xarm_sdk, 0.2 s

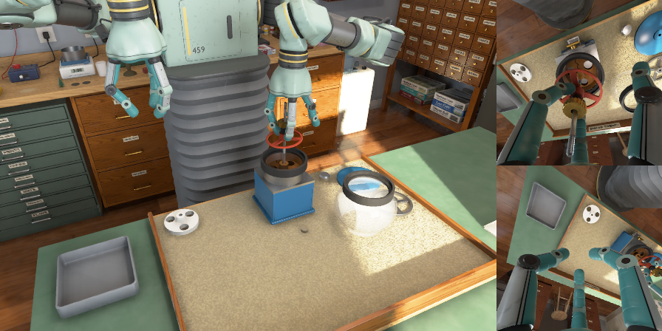R 498 -223 1137, 0 0 -100, -5 100 0, 36, tips 0 -26 147, 22 13 147, -22 13 147. L 454 68 1008, 2 -7 -100, -23 97 -8, 68, tips 0 91 143, 16 -6 149, -16 -7 148. Base. Camera 1120 -246 1393, -80 26 -55, 33 94 -3
right.set_servo_cartesian([497.9, -222.5, 1137.2, -180.0, -0.1, -176.9])
right.set_gripper_position(213)
right.move_thumb(0.0, -26.2, 146.7)
right.move_index(22.3, 12.7, 146.6)
right.move_middle(-22.3, 12.8, 146.6)
left.set_servo_cartesian([454.4, 68.4, 1008.4, -175.7, -0.1, -166.6])
left.set_gripper_position(407)
left.move_thumb(0.0, 91.2, 143.1)
left.move_index(16.5, -6.1, 148.5)
left.move_middle(-15.8, -6.7, 148.4)
base.move(0.0, 0.0, 0.0)

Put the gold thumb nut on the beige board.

right.set_servo_cartesian([498.0, -223.0, 1136.8, -180.0, -0.1, -176.9])
right.set_gripper_position(215)
right.move_index(22.7, 12.8, 146.7)
right.move_middle(-22.6, 12.9, 146.7)
left.set_servo_cartesian([455.0, 65.5, 1009.1, -181.9, -0.1, -166.5])
left.set_gripper_position(317)
left.move_index(9.7, -6.1, 146.5)
left.move_middle(-8.7, -5.1, 145.9)
base.move(0.2, -0.1, 0.0)
